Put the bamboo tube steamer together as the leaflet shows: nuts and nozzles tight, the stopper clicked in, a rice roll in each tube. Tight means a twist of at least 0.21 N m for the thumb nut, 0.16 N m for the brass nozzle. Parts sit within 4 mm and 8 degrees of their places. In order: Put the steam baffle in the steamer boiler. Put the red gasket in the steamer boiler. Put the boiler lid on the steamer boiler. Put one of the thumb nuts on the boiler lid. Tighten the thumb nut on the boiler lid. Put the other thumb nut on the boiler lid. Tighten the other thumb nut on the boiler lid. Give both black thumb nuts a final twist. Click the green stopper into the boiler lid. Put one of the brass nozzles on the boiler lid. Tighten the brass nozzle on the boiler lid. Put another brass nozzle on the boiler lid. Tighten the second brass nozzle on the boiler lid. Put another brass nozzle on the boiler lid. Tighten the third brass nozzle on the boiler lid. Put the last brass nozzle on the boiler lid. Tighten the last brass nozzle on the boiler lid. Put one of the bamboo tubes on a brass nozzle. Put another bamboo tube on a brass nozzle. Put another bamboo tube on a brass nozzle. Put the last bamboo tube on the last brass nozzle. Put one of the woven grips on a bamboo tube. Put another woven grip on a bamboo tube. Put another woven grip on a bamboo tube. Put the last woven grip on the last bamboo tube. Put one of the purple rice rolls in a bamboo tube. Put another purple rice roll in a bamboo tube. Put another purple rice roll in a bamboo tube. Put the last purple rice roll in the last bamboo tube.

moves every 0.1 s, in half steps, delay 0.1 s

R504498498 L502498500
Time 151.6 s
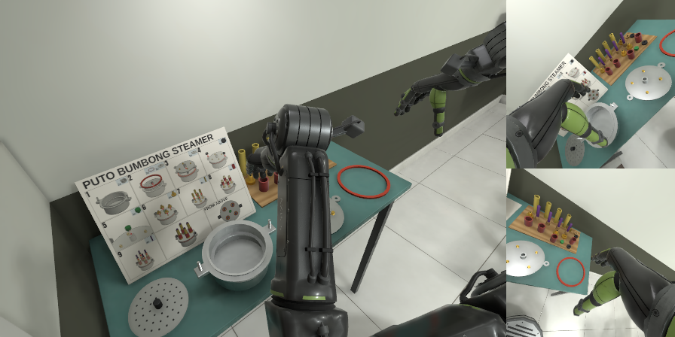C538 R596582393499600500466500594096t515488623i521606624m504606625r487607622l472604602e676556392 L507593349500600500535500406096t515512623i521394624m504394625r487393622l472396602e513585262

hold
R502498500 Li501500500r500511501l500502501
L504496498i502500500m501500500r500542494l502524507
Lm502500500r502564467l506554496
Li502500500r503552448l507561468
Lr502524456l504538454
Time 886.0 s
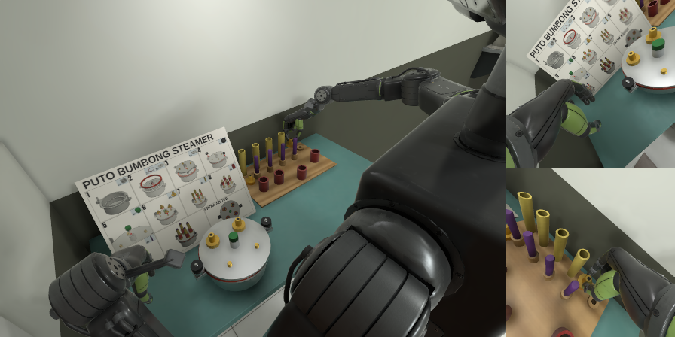C538 R530642477488598483417499555004t515533624i516560625m507545562r490542556l478542551e614575429 L438625315500600500536500407041t515481624i523425625m506425625r490460566l478461560e485633266

R500470498
R500464498
R500460496
R502458496
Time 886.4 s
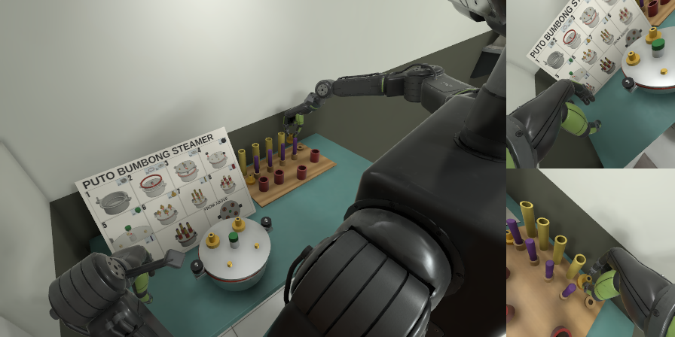C538 R530636477488598483417500556004t515533624i516560625m507545562r490542556l478542551e616572429 L438625315500600500536500407041t515481624i523425625m506425625r490460566l478461560e485633266

R502456496
R502452496
R498450490
R493456470500496500500e510476500
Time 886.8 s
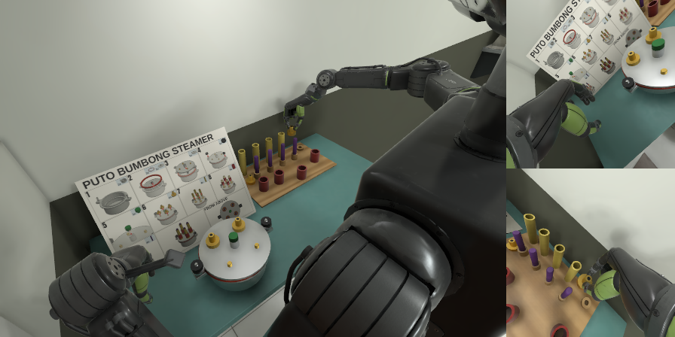C538 R530627477488598483417499556004t515533624i516560625m507545562r490542556l478542551e618569429 L438625315500600500536500407041t515481624i523425625m506425625r490460566l478461560e485633266

R487464447500490498500
R480476423500486498500
R474484409500486500500
R473490401500484500500
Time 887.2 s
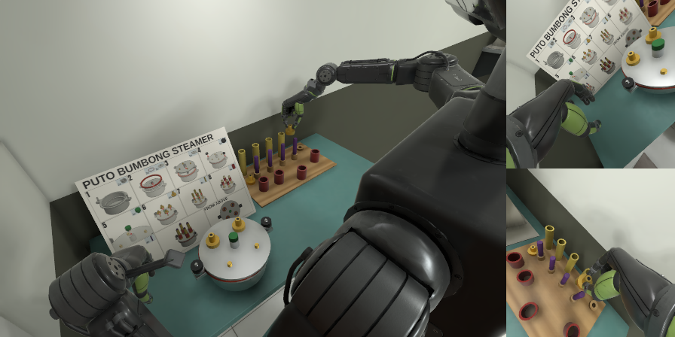C538 R527621464490598483413500549004t515533624i516560625m507545562r490542556l478542551e620565429 L438625315500600500536500407041t515481624i523425625m506425625r490460566l478461560e484634266

R475490401500484500500
R473490401498484500500e496488500
R471490401498484500500
R471490401500484500500
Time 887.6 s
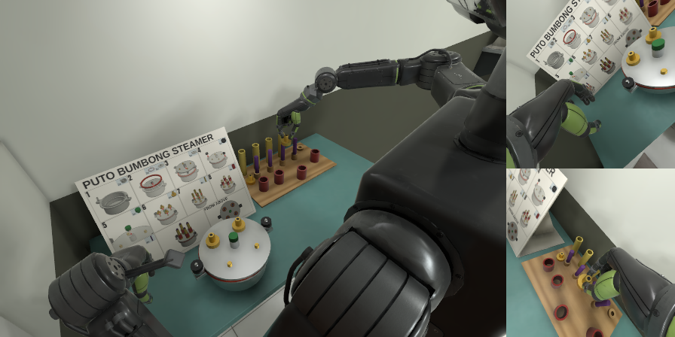C538 R521619443492598482408500539004t515533624i516560625m507545562r490542556l478542551e622563428 L438625315500600500536500407041t515481624i523425625m506425625r490460566l478461560e484633266

R473494403500484500500
R471490403500484500500
R473490403500482500500e466490506
R474488405498484500500
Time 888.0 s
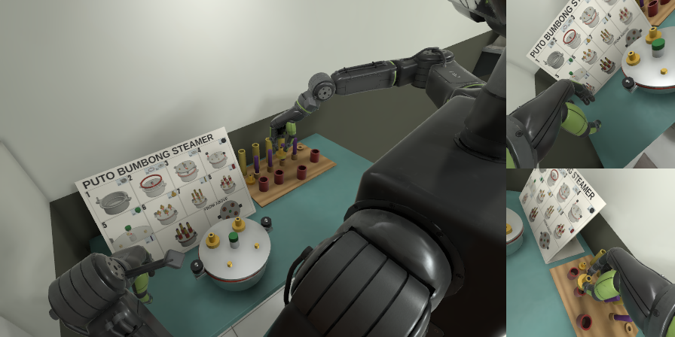C538 R515618422495598481404500527004t515533624i516560625m507545562r490542556l478542551e617562429 L438625315500600500536500407041t515481624i523425625m506425625r490460566l478461560e485633266

R472488405498484500500
R468492405500484500500
R466496408500486500500e438494503
R462500410500486500500
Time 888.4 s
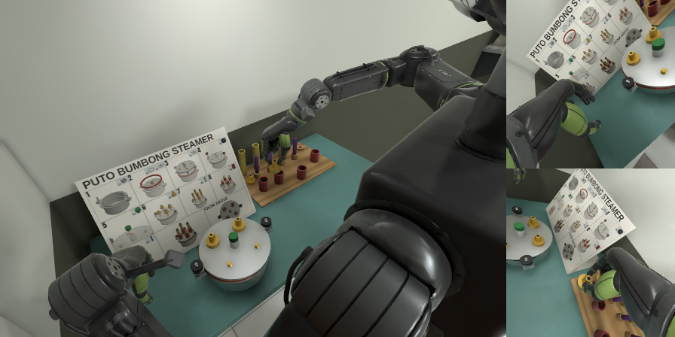C538 R508617402497598481401500516004t515533624i516560625m507545562r490542556l478542551e608561431 L438625315500600500536500407041t515481624i523425625m506425625r490460566l478461560e485633266

R458502410500486500500
R460504410500486502500
R462502410498488502500e421502488
R462500410498488500500
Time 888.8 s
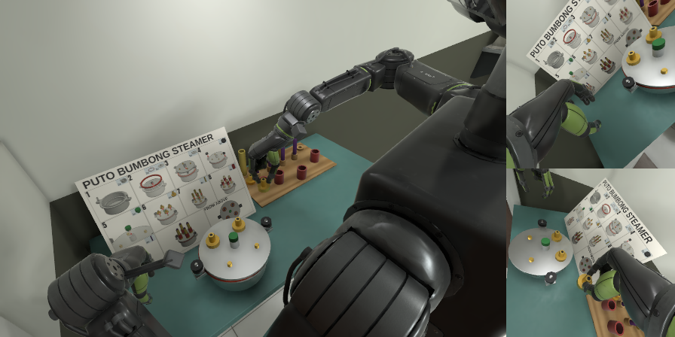C538 R499618383499598480400500506004t515533624i516560625m507545562r490542556l478542551e592561430 L438626315500600500536500407041t515481624i523425625m506425625r490460566l478461560e485633266

R462500408500488500500
R462502408500486502500
R462500408500486502500e416504466
R462500408500488500500 Le494504502
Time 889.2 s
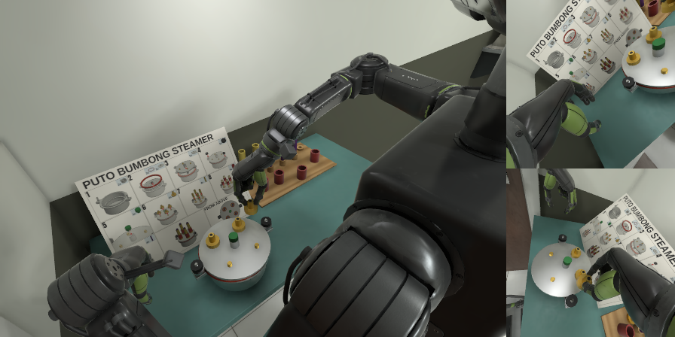C538 R490619363501598480400500496004t515533624i516560625m507545562r490542556l478542551e574562425 L438626315500600500536500407041t515481624i523425625m506425625r490460566l478461560e485633266

R460500410500488500500e418502454
R462500412500488502500
R462498416500488502500
R473512433500490500500
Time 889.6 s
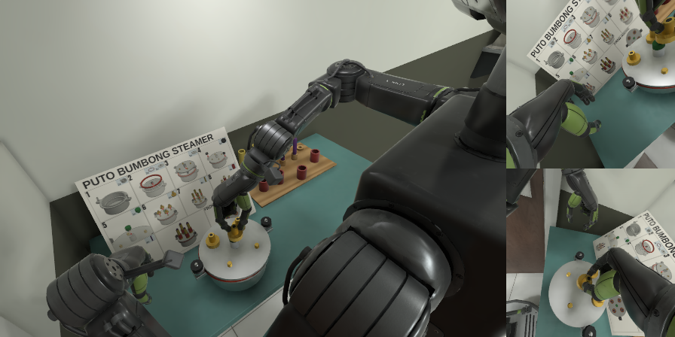C538 R481619343503598480401500487004t515533624i516560625m507545562r490542556l478542551e556562415 L438625315500600500536500407041t515481624i523425625m506425625r490460566l478461560e485633266

R482518453498492502500
R493524476e481512483
R500526492
R504526498
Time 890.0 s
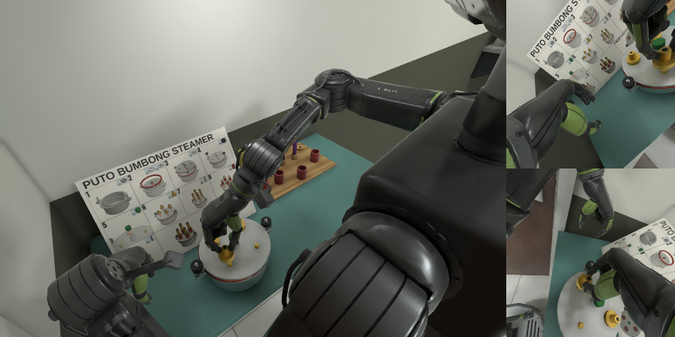C538 R477624335504598480402500482004t515533624i516560625m507545562r490542556l478542551e547565408 L438626315500600500536500407041t515481624i523425625m506425625r490460566l478461560e485634266

R504522498
R504518500
R502510500
R502504500
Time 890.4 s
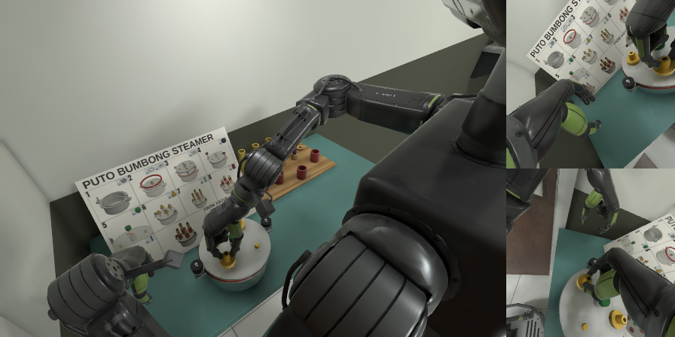C538 R477629334503598480402500482004t515533624i516560625m507545562r490542556l478542551e547569408 L438625315500600500536500407041t515481624i523425625m506425625r490460566l478461560e484634266

R502500500502500500500
hold
hold
hold
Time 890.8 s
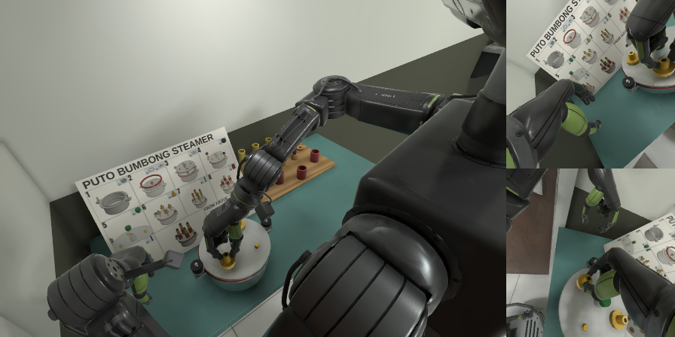C538 R477630335504598481402500482004t515533624i516560625m507545562r490542556l478542551e547569408 L438626315500600500536500407041t515481624i523425625m506425625r490460566l478461560e484634266

hold
R504496502
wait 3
R506498502
R508500502
